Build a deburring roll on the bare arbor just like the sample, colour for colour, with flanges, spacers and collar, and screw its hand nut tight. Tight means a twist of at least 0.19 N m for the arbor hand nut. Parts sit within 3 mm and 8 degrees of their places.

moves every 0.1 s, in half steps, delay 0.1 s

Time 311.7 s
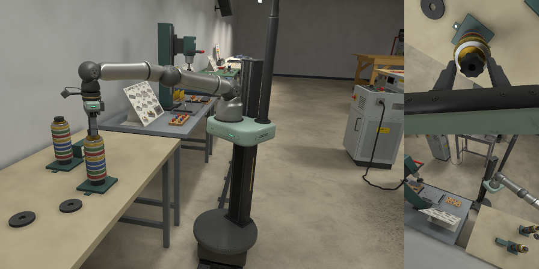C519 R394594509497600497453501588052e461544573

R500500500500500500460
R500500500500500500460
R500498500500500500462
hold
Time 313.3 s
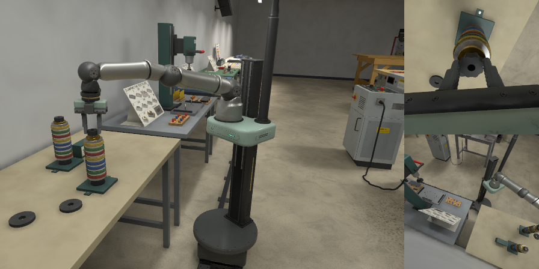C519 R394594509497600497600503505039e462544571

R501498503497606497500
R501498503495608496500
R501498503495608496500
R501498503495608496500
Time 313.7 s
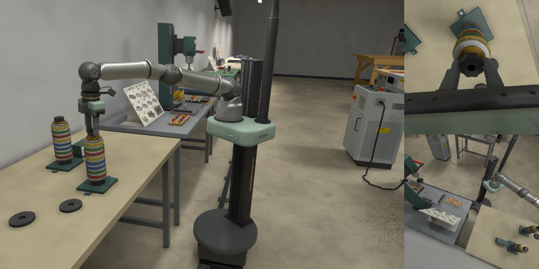C519 R394594509496600497572501430039e462543572

R502498501495606496500
R502498501495606496500
R502498501493608495500
R502498501491608495500
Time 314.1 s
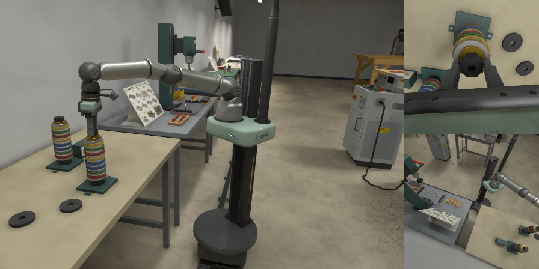C519 R394594509495600499497499400038e463543571

R502498501491606496500
R502498501493606497500
R502498501493608497500
R500498500493608497500
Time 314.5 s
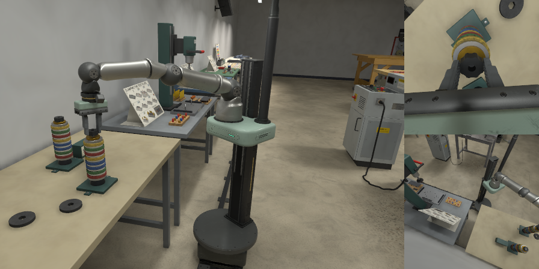C519 R394594509496600498425496434039e463543571

R500498500494608498500
R500498500496606499500e500496506
R500498500496608499500
R500498500494608498500
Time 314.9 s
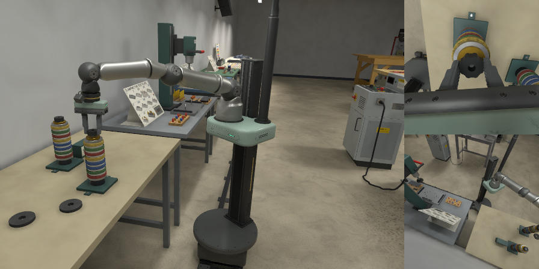C519 R394594509497600498401497511039e463543571

R500498500496582499500
R500496500498538499500
hold
hold
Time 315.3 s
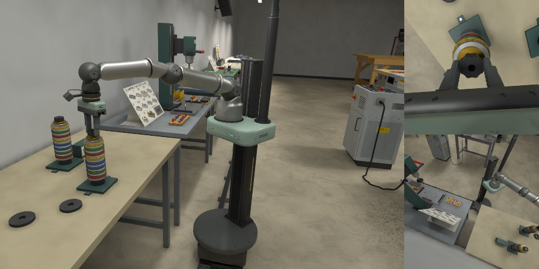C519 R394594509496600498417498556038e463542571

R500496500498500499514
hold
hold
hold
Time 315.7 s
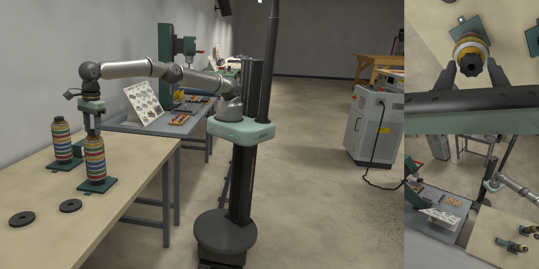C519 R394594509496600497417498556052e463541571

R502504501500492500500
R502502501502454501500
R500500500504414501500
R501500498504396501500
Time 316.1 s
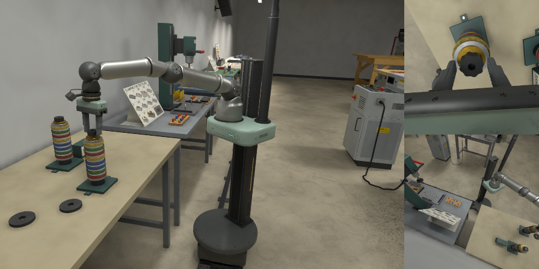C519 R394594509496600497406498534052e463541571

R500500500503392503500
R499500502503394503500
R500500500503394503500
R500502500504392501500
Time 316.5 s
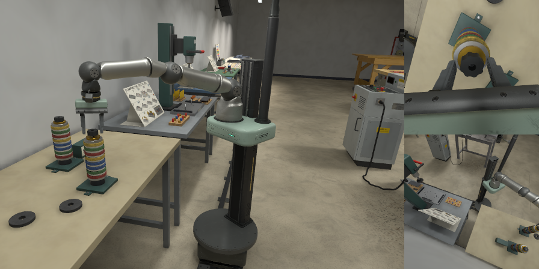C519 R394594509496600497411495454052e463541572

R499500502506392502500
R500500500505394504500
R501498498503394503500
R500498500503394503500
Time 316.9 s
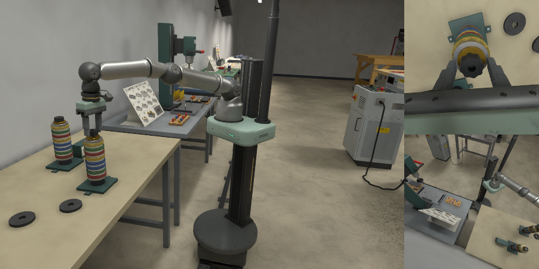C519 R394594509496600497474496404052e463542572

R500502500504394501500e495508507
R499500502504392501500
R500502500503392503500
R500500500505394504500
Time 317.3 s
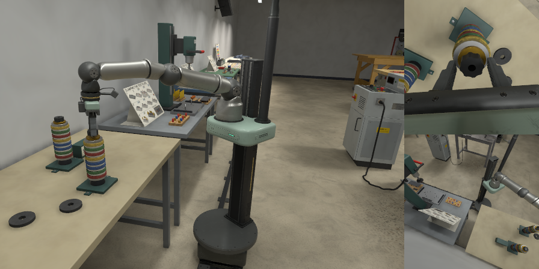C519 R394594509497600497553499415052e462543572

R500498500505394504500
R501502498504392501500
R499500502503392503500
R500500500503394503500
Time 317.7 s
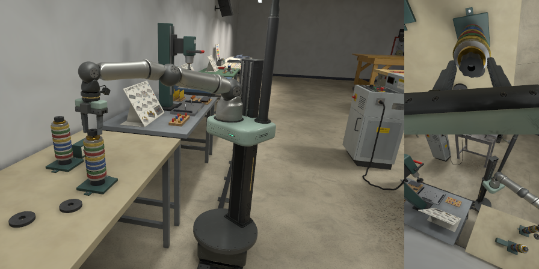C519 R394594509497600497598502482052e462543572

R500498500503394503500
R501502498505394504500
R499500502505394504500
R502498501504392501500
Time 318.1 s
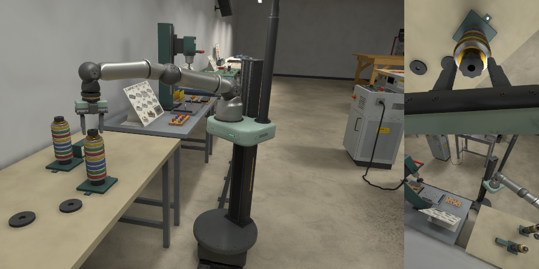C519 R394594509496600497580505560052e461543573

R500500500504392501500
R498500499503394503500
R500500500503394503500e496506505
R500500500503392503500
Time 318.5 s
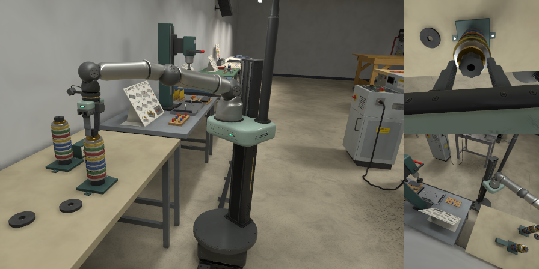C519 R394594509497600497510503599052e461544573

R500502500503400503500
R500500500501440503500
R500500500500480500500
hold
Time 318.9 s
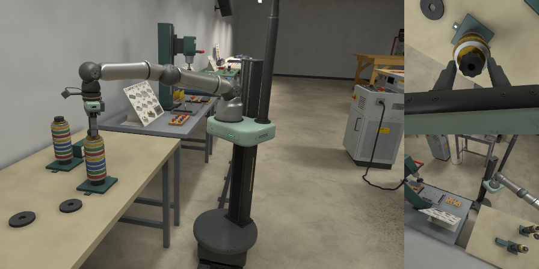C519 R394594509496600497453501588052e460544574

R501500498
hold
hold
R500500500502500501460
R500500500500500500460
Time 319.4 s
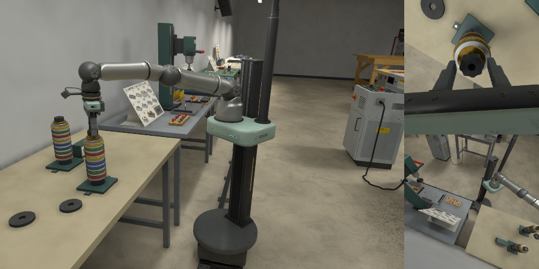C519 R394594509497600497453501588052e461544573

R500500500500500500460
R500500500500500500490
R500500500500508500490
R500500500498546499490
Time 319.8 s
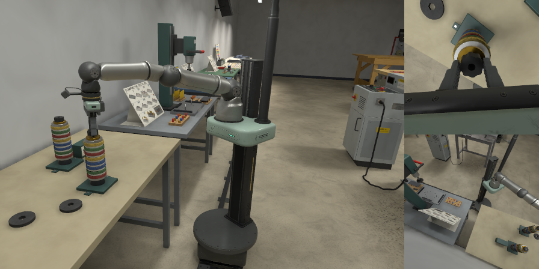C519 R394594509497600497453501588039e461544573

R500500500497586497500
R500500500495604496500
R500500500494608498500
R500500500494606498500
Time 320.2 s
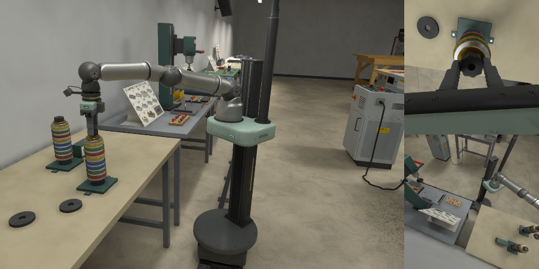C519 R394594509496600498507502600039e461544572

R500500500493606495500
R499500502493608497500
R499500502494608498500
R499500502494608498500
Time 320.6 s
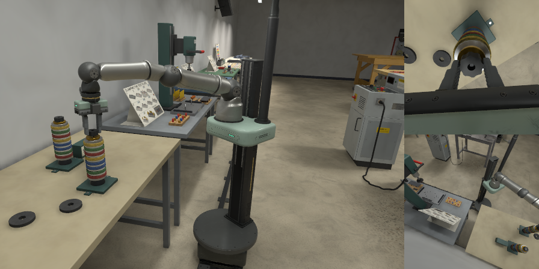C519 R394594509497600498578504563039e462544572

R499500502494608498500e492496510
R501500503494608498500
R501500503497608497500
R501500503497606497500
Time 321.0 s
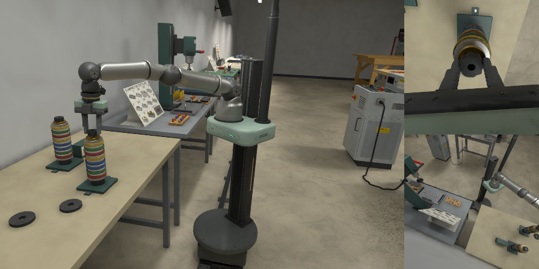C519 R394594509496600497599503485039e461543573

R501500503497606497500
R501500503495608496500
R504500501495608496500
R504500501493608495500
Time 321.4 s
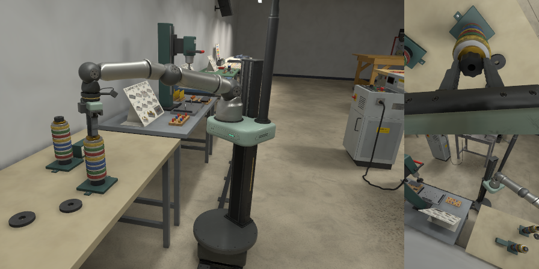C519 R394594509495600498556501417039e462543572

R502500501493606495500
R502498501493606495500
R502498501493606495500
R503498499491608496500
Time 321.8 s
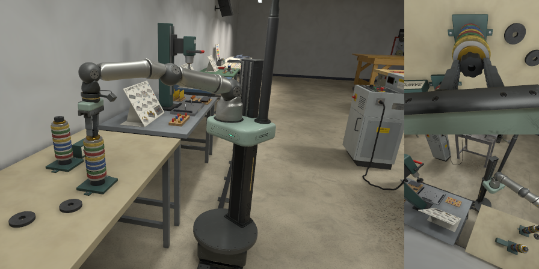C519 R394594509495600499477498403038e463542571

R503498499491608496500
R502498501493608497500
R500498500494608498500e497496507
R500498500494606498500
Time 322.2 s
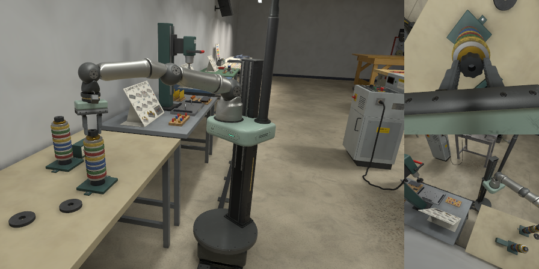C519 R394595509497600498413496452039e463542571

R500498500494606498500
R500498500496608499500
R500498500496600499500
R500498500496560499500
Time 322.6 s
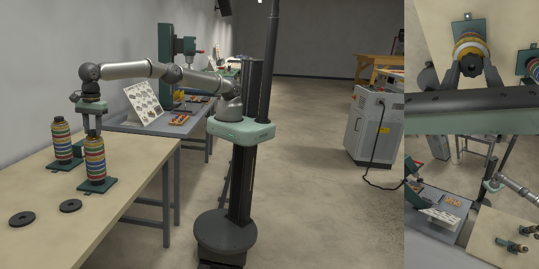C519 R394595509496600498405497532039e463542571

R500498500498520499500
hold
hold
R500498500498500499514
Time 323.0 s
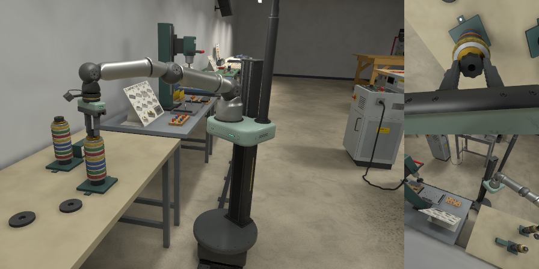C519 R394595509496600498417498556038e463541571

hold
hold
hold
R500500500501492498500
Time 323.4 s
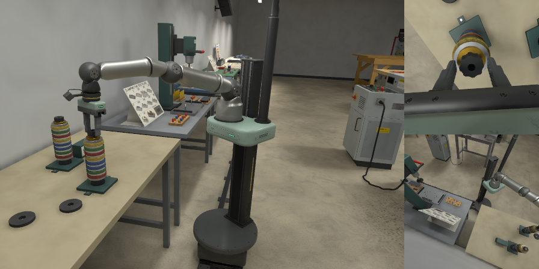C519 R394594509496600497417499556052e463540571

R500500500502454501500
R501502498503414503500
R502498501503398503500
R500502500504394501500
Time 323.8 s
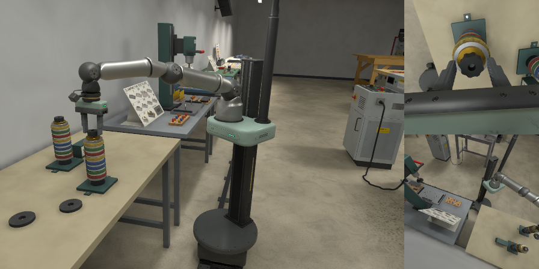C519 R394594509496600497401497515052e463541571

R499502502505392504500
R500502500505392504500
R500496500503394503500
R501502498504394501500
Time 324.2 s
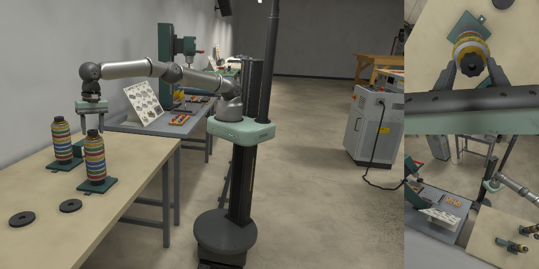C519 R394594509496600497423495437052e463541572

R499500502504392501500
R500500500503392503500e491506507
R500500500503394503500
R499498502505394504500
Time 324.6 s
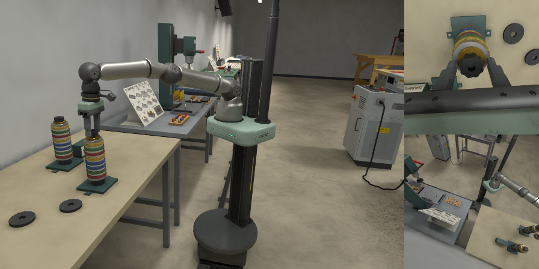C519 R394594509497600497494496400052e462542573

R502500501505392504500
R500500500504392501500
R500500500504394501500
R501502498503394503500
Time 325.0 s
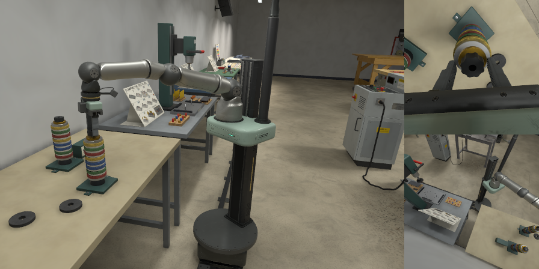C519 R394594509497600497570500428052e462543573

R499500502503392503500
R499500502505392504500
R501500498505394504500
R500498500503394503500
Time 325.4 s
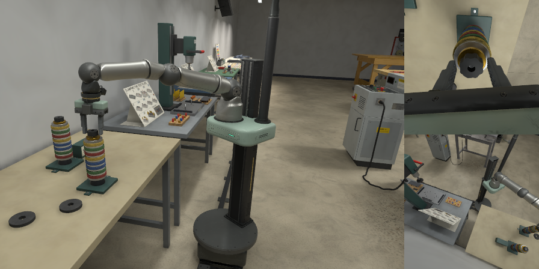C519 R394594509497600497600503503052e461543573

R500502500504392501500
R500500500503392503500
R501500498503394503500
R499498502505394504500
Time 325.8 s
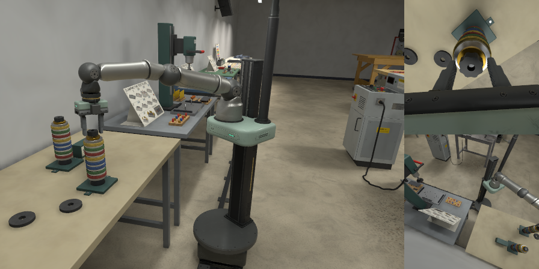C519 R394594509497600497565504576052e461543573

R501502498505394504500
R501498498503394503500
R500498500504392501500e497510503
R500500500504400501500
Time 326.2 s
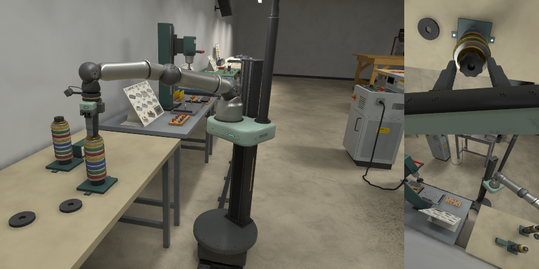C519 R394594509496600498489502599052e461543573

R497502501501440503500
R499500502499480502500
R500500500
hold
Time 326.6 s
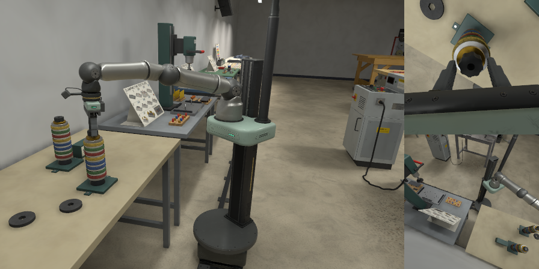C519 R394594510496600497453501588052e460543575

R501500498500500500460
R500500500500500500460
R500500500500500500461
hold
R500500500500508500500
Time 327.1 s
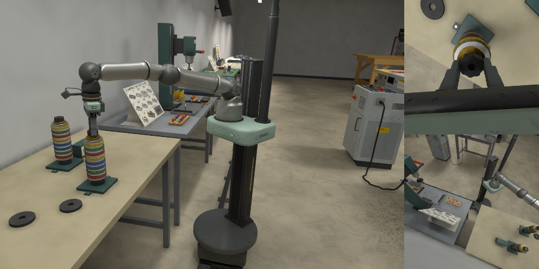C519 R394594509496600497453501588039e460544575

R500500500499546497500
R500500500497586497500
R500500500497604497500
R500500500495608496500
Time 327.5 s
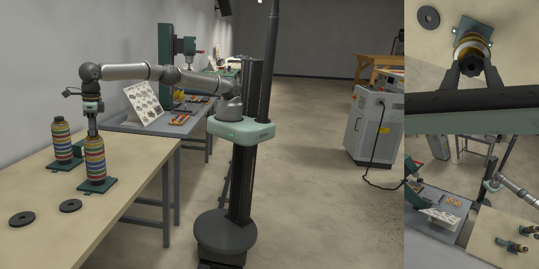C519 R394594509496600498486501599039e460544574

R500500500493608497500
R500500500493606497500
R499500502494606498500
R499500502494608498500
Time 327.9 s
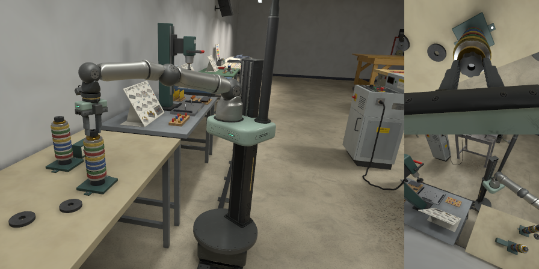C519 R394595509497600498563504578039e461543573

R499500502494608498500
R499500502494608498500
R501500503495608496500e496502505
R501500503497608497500
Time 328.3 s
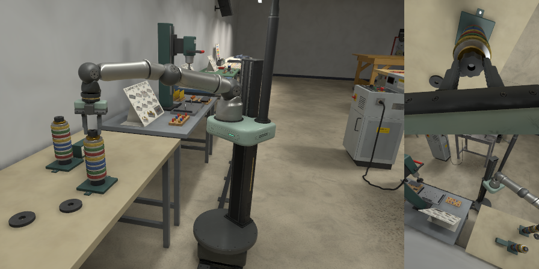C519 R394595509496600497600504506039e462543573

R501500503497608497500
R501500503495606496500
R503500503495606496500
R503500503496608494500
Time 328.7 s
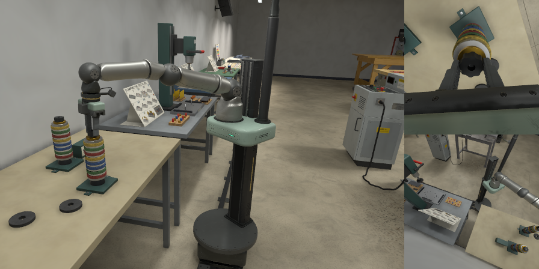C519 R394595509496600497572501430039e462543573

R504500501494606493500
R502498501493606495500
R502498501493608495500
R502498501493608495500
